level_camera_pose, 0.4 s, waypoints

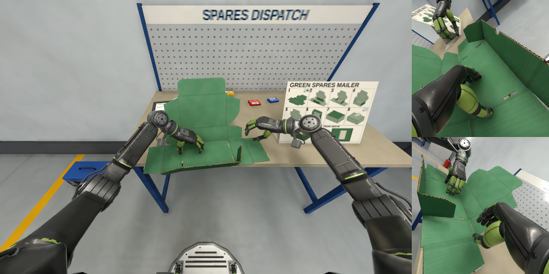R 214 452 458, -37 90 24, -79 -44 43, 29, tips 15 25 124, 21 69 126, 4 69 126, -13 70 122, -28 72 109. L -76 517 417, 1 100 1, -99 1 -10, 83, tips 16 3 124, 21 -95 126, 4 -96 125, -12 -97 122, -27 -98 106. Base. Head 0 45. Camera 533, 0 71 71, 100 0 0
R553613364463590524421456543029t500500500i500500500m500500500r500500500l500500500 L481629354501600501401501490083t500500500i500500500m500500500r500500500l500500500 B500500500 E500500

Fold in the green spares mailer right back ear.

R556615373477591534434460563030m500501500 L481633354500600500401500490084t499500500i500498500l500499500
